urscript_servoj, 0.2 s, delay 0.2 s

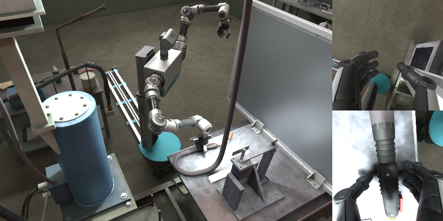R joints 82 63 -103 117 77 -74 -73, 515 -372 120, 0 0 -100, -64 77 0, 62, tips 0 -41 145, 23 39 147, 0 39 146, -23 39 146. L joints 13 135 1 92 -63 95 -27, 393 542 603, 13 31 -94, 90 -44 -2, 39, tips 0 29 145, 23 -28 147, 0 -27 146, -23 -28 147. Torso joints 670. Base. Camera 763 -1590 1528, -31 70 -65, 92 40 0
servoj([1.4233, 1.1075, -1.7966, 2.0476, 1.3393, -1.2873, -1.2807]) # right
rq_move(129) # right
set_thumb([0.000, -0.041, 0.145]) # right
set_index([0.023, 0.039, 0.147]) # right
set_middle([0.000, 0.039, 0.146]) # right
set_ring([-0.023, 0.039, 0.146]) # right
servoj([0.2235, 2.3562, 0.0183, 1.6094, -1.0928, 1.6552, -0.4661]) # left
rq_move(176) # left
set_thumb([0.000, 0.029, 0.145]) # left
set_index([0.023, -0.028, 0.147]) # left
set_middle([0.000, -0.027, 0.146]) # left
set_ring([-0.023, -0.028, 0.147]) # left
set_torso([0.670])
set_base([0.000, 0.000, 0.0000])

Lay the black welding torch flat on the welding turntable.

servoj([1.4232, 1.1088, -1.7964, 2.0490, 1.3383, -1.2868, -1.2806]) # right
rq_move(150) # right
set_thumb([0.000, -0.036, 0.145]) # right
set_index([0.023, 0.033, 0.147]) # right
set_middle([0.000, 0.033, 0.146]) # right
set_ring([-0.023, 0.033, 0.147]) # right
rq_move(175) # left
set_thumb([0.000, 0.030, 0.145]) # left
